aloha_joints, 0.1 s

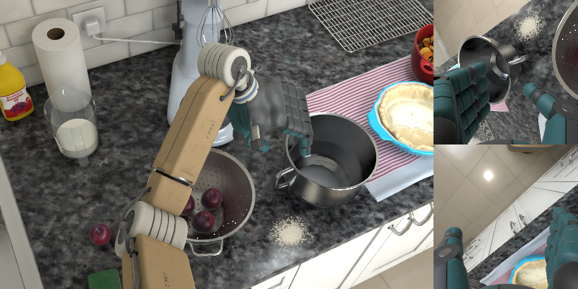R joints 56 16 62 18 -116 -81, 662 -242 198, 0 0 -100, 0 100 0, 156, tips 0 -96 181, 43 93 184, 14 93 184, -14 93 184, -43 93 184. L joints 41 30 79 -121 101 129, 644 237 219, 20 -49 -85, -31 79 -53, 64, tips 0 46 180, 43 -44 183, 14 -44 183, -14 -44 183, -43 -44 183. Torso joints 674. Camera -59 210 1136, 56 13 -81, 32 -95 7
[0.723, 0.530, 1.384, -2.106, 1.768, 2.256, 0.41, 0.000, 0.046, 0.180, 0.043, -0.044, 0.183, 0.014, -0.044, 0.183, -0.014, -0.044, 0.183, -0.043, -0.044, 0.183, 0.981, 0.278, 1.078, 0.319, -2.027, -1.406, 1.00, 0.000, -0.096, 0.181, 0.043, 0.093, 0.184, 0.014, 0.093, 0.184, -0.014, 0.093, 0.184, -0.043, 0.093, 0.184, 0.674]

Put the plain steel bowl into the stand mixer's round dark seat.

[0.718, 0.513, 1.364, -2.126, 1.751, 2.237, 0.40, 0.000, 0.045, 0.180, 0.043, -0.043, 0.183, 0.014, -0.043, 0.183, -0.014, -0.043, 0.183, -0.043, -0.043, 0.183, 0.982, 0.278, 1.078, 0.319, -2.026, -1.406, 1.00, 0.000, -0.096, 0.181, 0.043, 0.093, 0.184, 0.014, 0.093, 0.184, -0.014, 0.093, 0.184, -0.043, 0.093, 0.184, 0.674]
